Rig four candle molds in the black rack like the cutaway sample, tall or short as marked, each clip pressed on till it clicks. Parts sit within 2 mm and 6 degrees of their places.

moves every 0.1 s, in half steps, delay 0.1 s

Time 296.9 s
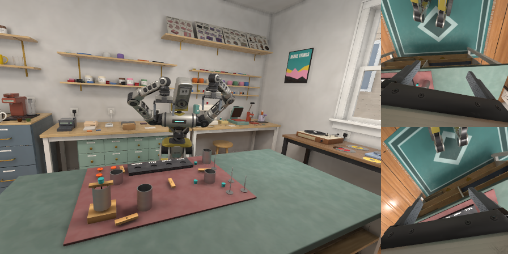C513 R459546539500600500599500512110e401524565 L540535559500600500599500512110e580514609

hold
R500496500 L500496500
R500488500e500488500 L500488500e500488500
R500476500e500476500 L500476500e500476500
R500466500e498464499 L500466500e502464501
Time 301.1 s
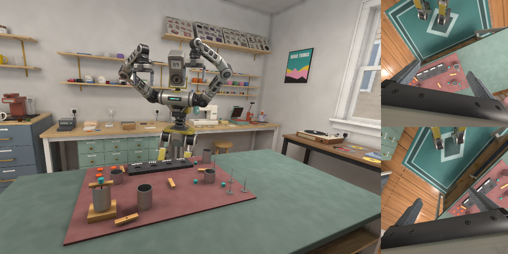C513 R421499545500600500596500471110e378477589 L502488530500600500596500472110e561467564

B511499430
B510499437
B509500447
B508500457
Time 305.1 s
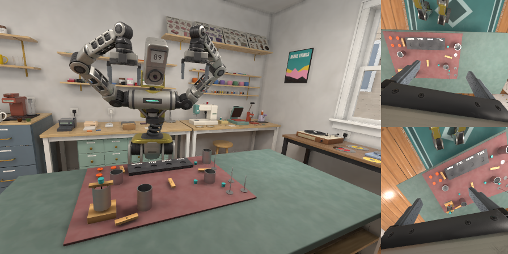C513 R430499451500600500598500522110e366477472 L508488479500600500598500522110e541467530

B509500550
B507500541
L498500499 B505500532
B504500522
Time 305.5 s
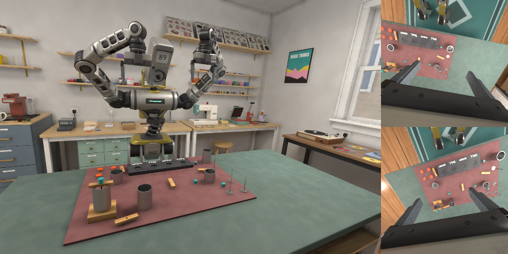C513 R445499447500600500594500535110e380477459 L518488486500600500594500535110e544467543

R498500499 B502500512
R496500499 L499500498
hold
hold
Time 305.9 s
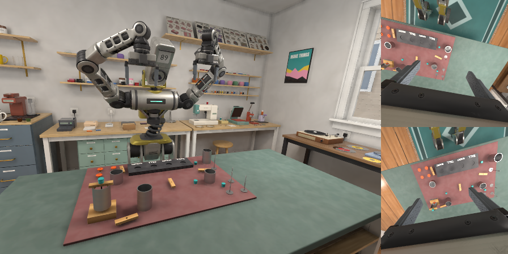C513 R448499447500600500592500538110e384477455 L520488487500600500592500538110e545467546

L500500500
hold
hold
R498504491506506493500e485504500 L507512473492502498500
R497510479514514485500e474512495 L515524442482502497500
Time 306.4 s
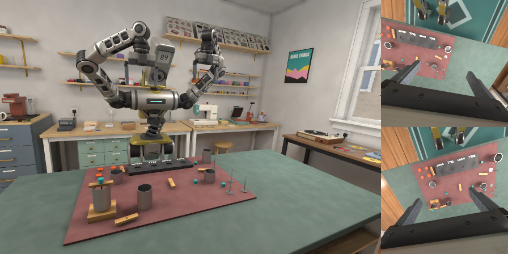C513 R448499446502600501593498537110e383477455 L521489486500600498593501538110e545467546

R493516465523522477500 L524532417474504495500
R488518458526526472500 L529536404469506492500
R485520453529532468500 L535538389464510488500e510518476
R483520448529534468500 L541538374458512485500e510520476
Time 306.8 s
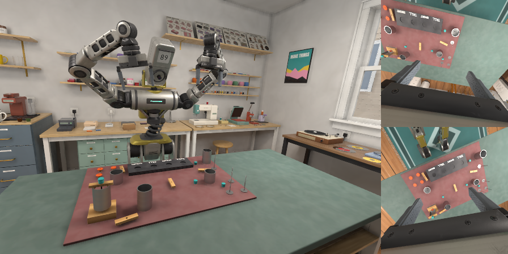C513 R446502439519597515595478520110e377482453 L526495469504598480594503534110e547470542

R481522447528536470500 L546534365452518479500e515526475
R477524446530538473500 L549530360447524474500e519532474
R473528445529540475500 L548518355441532466500e521534476
R469530444529540477500 L544506356436538460500e522538479
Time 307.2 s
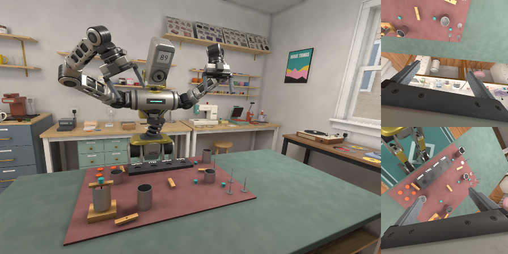C513 R441507428545585526589457487110e366493451 L535502440513584447598497520110e549475536

R465532445528540478500 L531492367434542454500e521540483
R460534448528542480500 L518480385434546445500e521540485
R457538452529542485500 L501470409435548442500e521538491
R456540455528540487500 L486464434439548441500
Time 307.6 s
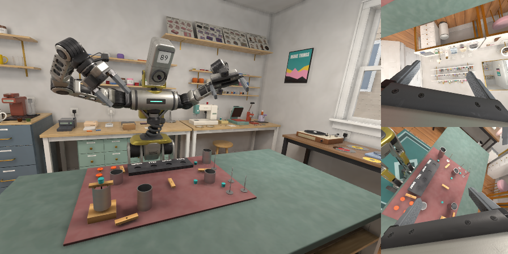C513 R434514416566571526572451452110e356502452 L541500413513545411594466497110e553483531

R454544461529540491500 L475466462445546440500
R451548466531540494500 L464468480449542441500
R449554472532540498500 L454472500450542437500
R452556479531538502500 L448478515447542432500
